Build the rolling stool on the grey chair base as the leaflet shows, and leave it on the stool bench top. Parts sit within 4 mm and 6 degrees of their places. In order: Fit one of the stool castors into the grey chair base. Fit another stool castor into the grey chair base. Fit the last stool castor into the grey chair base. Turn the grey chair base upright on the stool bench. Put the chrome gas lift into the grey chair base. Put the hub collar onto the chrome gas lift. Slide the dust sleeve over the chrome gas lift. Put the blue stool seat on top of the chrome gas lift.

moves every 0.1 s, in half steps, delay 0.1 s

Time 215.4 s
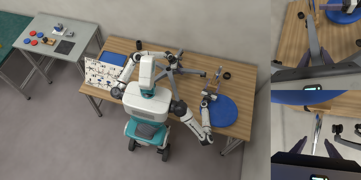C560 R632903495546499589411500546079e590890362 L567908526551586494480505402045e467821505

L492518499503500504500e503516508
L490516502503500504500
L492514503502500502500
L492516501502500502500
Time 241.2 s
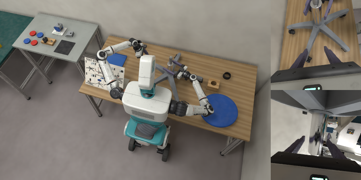C560 R530885534421499561439501421098e601892421 L489887548543590496480505402074e400814507

hold
hold
hold
R502502500
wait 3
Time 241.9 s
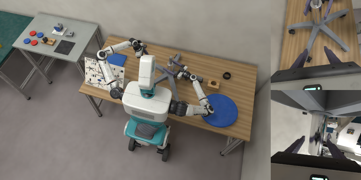C560 R530885534421499561439501421098e601892420 L489887548543590496480505402074e400814507

R502500498
R509500492
R522498484
R536496474e515488471
R545498464
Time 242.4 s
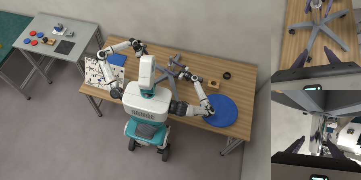C560 R534885532421499561439501421098e602892418 L489887548543590496480505402074e400814507

R550500461502500498500
R551502467503500493500
R550502473506500487500
R548502482508502478500
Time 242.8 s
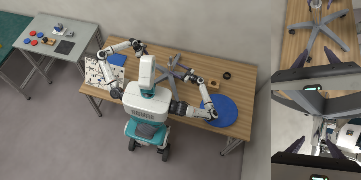C560 R545885524421501562439504421098e606888409 L489887548543590496480505402074e400813507

R545500490509504472500
R546502496511506470500
R546502498511506468500
R546502498511504468500
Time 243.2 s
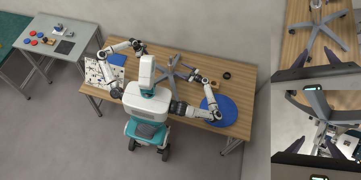C560 R556886522426515565439526425098e612880403 L489887548543590496480505402074e400813507

R546500498511504468500e520460484
R548502496510506466500
R548500496511506468500
R548500496511506468500
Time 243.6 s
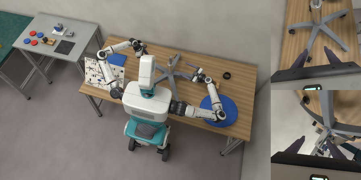C560 R565886521433526569445545430098e615873400 L489887548543590496480505402074e400813507

R546502498511504468500
R546502498511504468500
R548500496513506467500
R548500494511506468500
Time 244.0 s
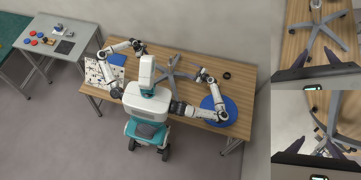C560 R576886520443535574456563436098e617867396 L489887548543590496480505402074e400813507

R550498496511506468500
R552500495511506468500
R552500495511506468500
R550498498511506468500
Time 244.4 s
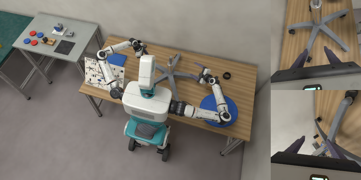C560 R587886519456541580471578444098e618859391 L489887548543590496480505402074e400813507

R550498498511504468500
R550498498511504468500
R550498498511506468500
R550500496511506468500
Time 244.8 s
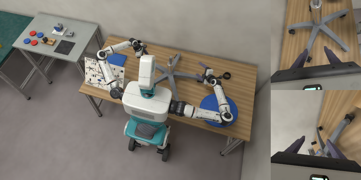C560 R598886518470544585490587452098e619852387 L489887548543590496480505402074e400813507

R552500495508504466500
R555506499505502467500
R557514502499500468500
R558520504491496469500
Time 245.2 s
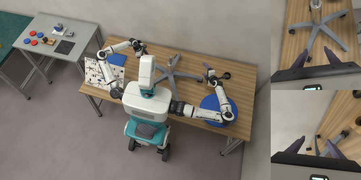C560 R610887518483545588512589456098e619845385 L489887548543590496480505402074e400813507

R560524506487496470500
R560526508484496468500
R558524508484494468500
R558522508485494470500
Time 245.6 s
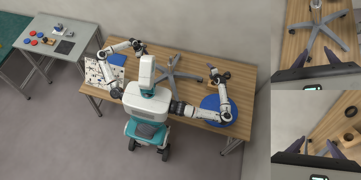C560 R623892519492557582534579449098e619854389 L489887548543590496480505402074e400813507

R558524508487496470500
R560524508486496468500
R562524508484494468500
R562522508484494468500
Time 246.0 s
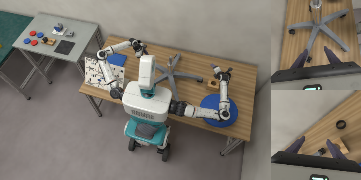C560 R636898521503566575554562443098e619862397 L489887548543590496480505402074e400813507

R560522508486496468500
R558520508487496470500
R560520508487496470500
R562520510486494468500
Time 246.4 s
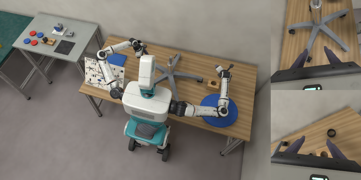C560 R651903523518572567570538440098e618866407 L489887548543590496480505402074e400813507

R562520508484494468500
R560520508484496468500
R558520508486496468500
R554516507489496471500
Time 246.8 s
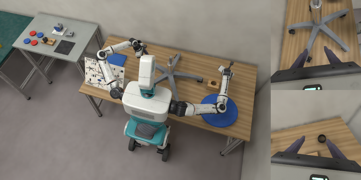C560 R663907525531574560579516440098e617867414 L489887548543590496480505402074e400813507

R545512504490496477500
R527510504493498485500
R513504504
R505502503500500498500
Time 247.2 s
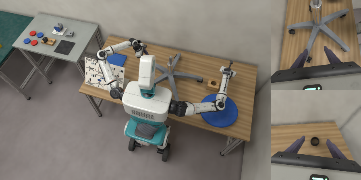C560 R671910526540573556581500442098e616868419 L489887548543590496480505402074e400813507

hold
hold
hold
R500504498 L500504500
R500514498e503510495 L500516500e500518500
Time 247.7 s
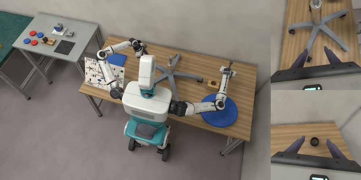C560 R672910526540572556581500442098e615868420 L489887548543590496480505402074e400813507

R500530500e502528498 L500532500e500534500
R500544502e500542500 L500544500e500542500
R500554502e498546500 L500552502e500546502
R500550500e500544500 L500550500e500546502
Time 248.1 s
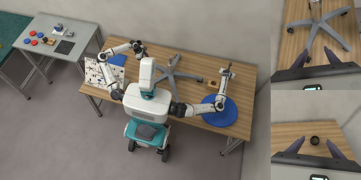C560 R672918526540572556581500442098e616873419 L489896548543590496480505402074e400820507

R500544500e500542498 L500542500e500544500
R500540500e500544498 L500540500e500542500
R500542500e500544500 L500542500e500542500
R498542500e500542500 L500542500e500542500
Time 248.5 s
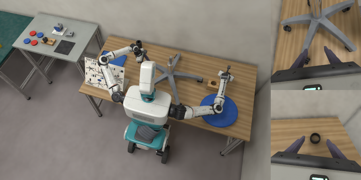C560 R672928526540572556581500442098e616883419 L489906548543590496480505402074e400830507

R500532500e502538500 L500532500e500538498
R500514500 L500516500
hold
hold
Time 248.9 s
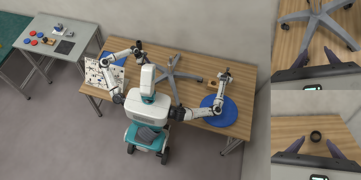C560 R672933526540572556581500442098e616890419 L489911548543590496480505402074e400837507

hold
hold
R502504502
R503506506
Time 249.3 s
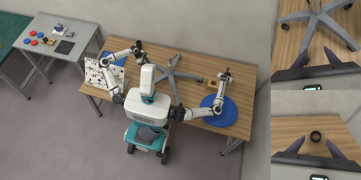C560 R672934526540572556581500442098e616890419 L489911548543590496480505402074e400837507

R506514511
R513522518
R520530525500500498500
R521534529
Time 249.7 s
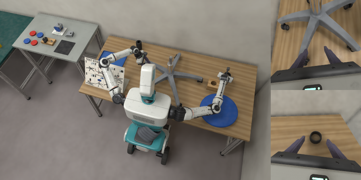C560 R674938529540572556581500442098e614891423 L489911548543590496480505402074e400837507

R521536529
R519534527
R517532526
R516528522
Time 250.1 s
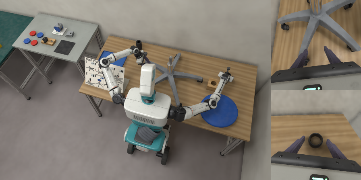C560 R679945535540572556582500442098e610893434 L489911548543590496480505402074e400837507

R513520516
R508514511
R505506507
hold
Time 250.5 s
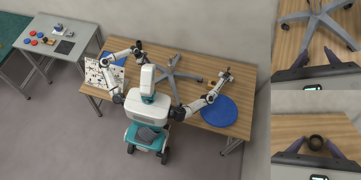C560 R681950538540572556582499442098e605891444 L489911548543590496480505402074e400837507

hold
hold
R500502500
hold
R500500500500500500460
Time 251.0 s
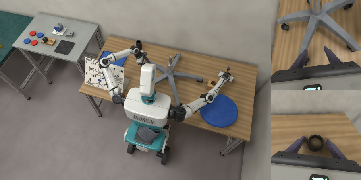C560 R681950539541572556581499442098e604890446 L489911548543590496480505402074e400837507

R500500500500500500460
R500500500500500500460
hold
R500500500500500500460
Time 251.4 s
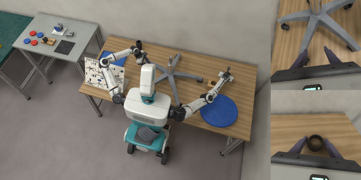C560 R681950539541572556581499442072e604890446 L489911548543590496480505402074e400837507

R500500500500500500490
R500500500500500500490
R500500500500500500490
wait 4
R500498500
R500494498
R499484496
R497472494
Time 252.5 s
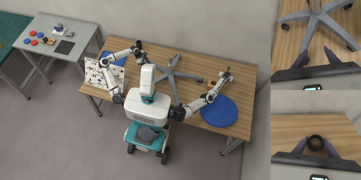C560 R681949539541572556581499442071e605890445 L489911548543590496480505402074e400837507

R497462494
R495458495
R493456495
R495456493
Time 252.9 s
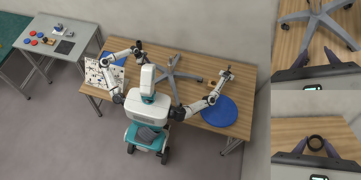C560 R680941538541572556581499442071e608890440 L489911548543590496480505402074e400837507

R495462495
R497470496
R500482498
R500490498
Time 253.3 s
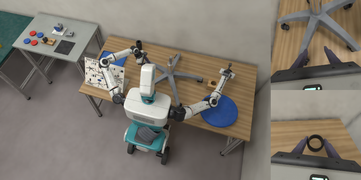C560 R679933536541572556581499442071e611888436 L489911548543590496480505402074e400837507

R500496500
hold
hold
hold
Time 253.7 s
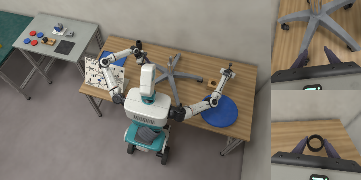C560 R679932536541572556581499442071e611888436 L489911548543590496480505402074e400837507

R494496501500498500500
R488488500500496500500
R473470496500492500500
R457452495500486500500
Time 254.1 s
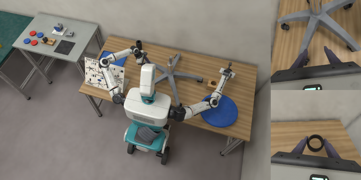C560 R677930536540572557583499444071e611888435 L489911548543590496480505402074e400837507

R448440495500482500500
R442434496500482502500
R437432499498480502500
R435428499498478500500
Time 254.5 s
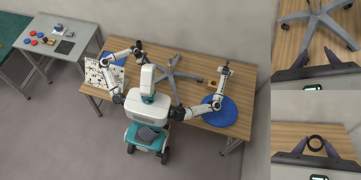C560 R665916535532572562589499455071e615886428 L489911548543590496480505402074e400837507

R433426497500478500500e511476484
R433426497500480500500
R433426499500480502500
R433424499500478502500
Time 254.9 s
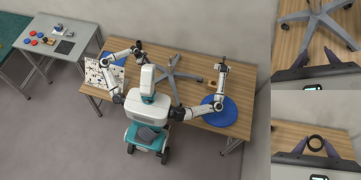C560 R651900535522572566595499469071e617882424 L489911548543590496480505402074e400837507

R437428497500478500500
R438430494500480500500
R438432494500480500500
R436434495498480500500
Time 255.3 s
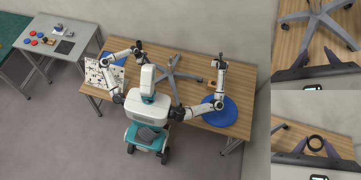C560 R637884534512572568599499484071e617877426 L489911548543590496480505402074e400837507

R426440496498478502500
R416446496500476502500
R410454495500474500500
R408460495500474500500e495484517
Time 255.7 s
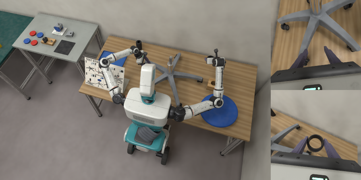C560 R617870532498572569600499504071e616872431 L489911548543590496480505402074e400837507

R408466495500474500500
R408468495500474500500
R408468497500474502500
R410466497500474502500
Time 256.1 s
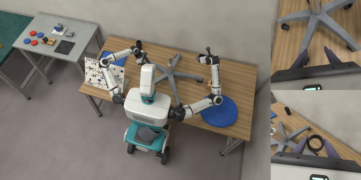C560 R597863532485572567597499523071e614869436 L489911548543590496480505402074e400837507

R410466497500476500500
R408466495498476500500
R408466495498474500500
R408468495500474500500
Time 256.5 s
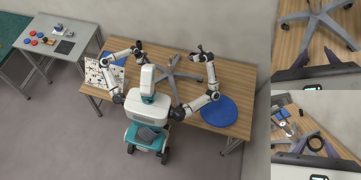C560 R579856531474573563592499539071e611867442 L489911548543590496480505402074e400837507

R410468497500474500500
R410466497500474502500
R410470497500474502500
R415474498502474500500e469476534
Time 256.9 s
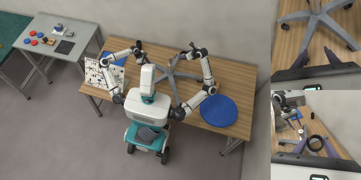C560 R559849530461573557582499557071e605862452 L489911548543590496480505402074e400837507

R417482500500472500500
R419492503500472502500
R428502506500474502500
R440510506500476500500
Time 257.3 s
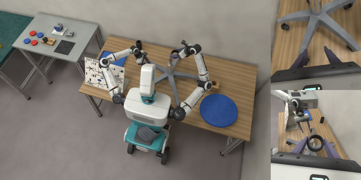C560 R539846531449573546567499574071e595858461 L489911548543590496480505402074e400837507

R462526502500484500500
R480542501
R494548499500498502500
R500550498500498500500
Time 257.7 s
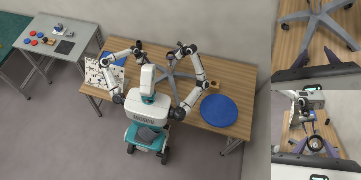C560 R534853531446573543561499579071e594861463 L489911548543590496480505402074e400837507

R500548498
R500546498
R502544500
R502544502
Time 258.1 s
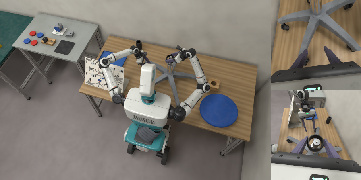C560 R534864531446573542561499580071e596869461 L489911548543590496480505402074e400837507

R500540502
R500536500
R500522498
R502510500
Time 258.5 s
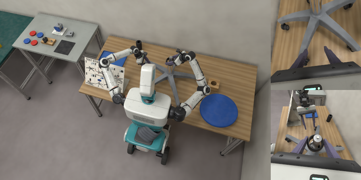C560 R534872531446573542561499580071e598876458 L489911548543590496480505402074e400837507

R502502500
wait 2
R502502500
R504506499
R504508499
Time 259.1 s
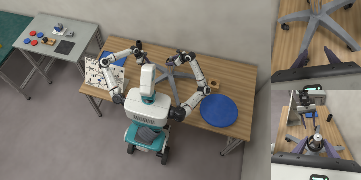C560 R534873531446573542561499580071e598877458 L489911548543590496480505402074e400837507

R504508499
R502506500
R500504500
hold
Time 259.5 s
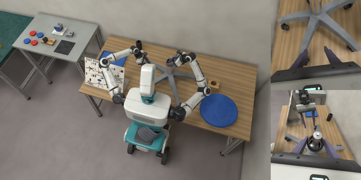C560 R535874531446573542560499580071e599878457 L489911548543590496480505402074e400837507

hold
hold
R500502498
R500504498
R500504500
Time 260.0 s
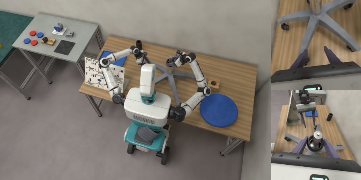C560 R535875531446573542561499580071e599878457 L489911548543590496480505402074e400837507

R500506500
R500508500
R500506500
R500506500
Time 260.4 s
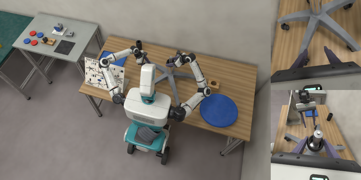C560 R535876531446573542561499580071e599879456 L489911548543590496480505402074e400837507

R500508500
R500508500
R500506500
R500506500
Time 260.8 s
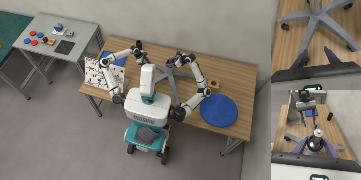C560 R535878531446573542561499580071e599880456 L489911548543590496480505402074e400837507

hold
R500502500
hold
hold
R500504500
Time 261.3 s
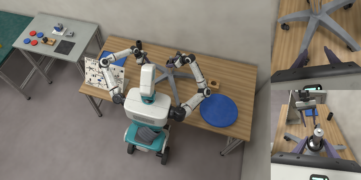C560 R535879531446573542561499580071e599881456 L489911548543590496480505402074e400837507

R498508500
R498512502e507502493
R500516502
R500520500
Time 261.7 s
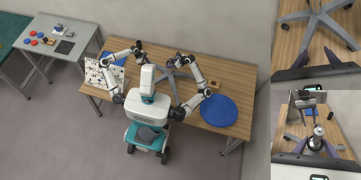C560 R535881531446573542561499580071e600881455 L489911548543590496480505402074e400837507

R500526500
R500530500
R500530500
R500530500
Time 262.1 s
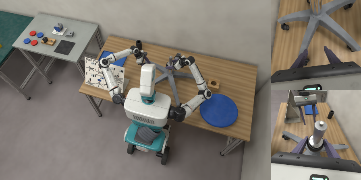C560 R534888531446573542560499580071e601885453 L489911548543590496480505402074e400837507

R502530500
R502532500
R502532498
R500532498
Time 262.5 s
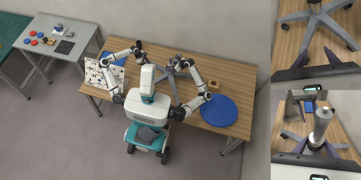C560 R535894531446573542561499580071e601888451 L489911548543590496480505402074e400837507

R500532498
R500530500
R502530500
R502528500
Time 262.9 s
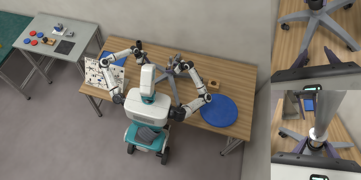C560 R535901531446573542561499580071e602892448 L489911548543590496480505402074e400837507

R502528498
R500522498
R500518498
R500514500
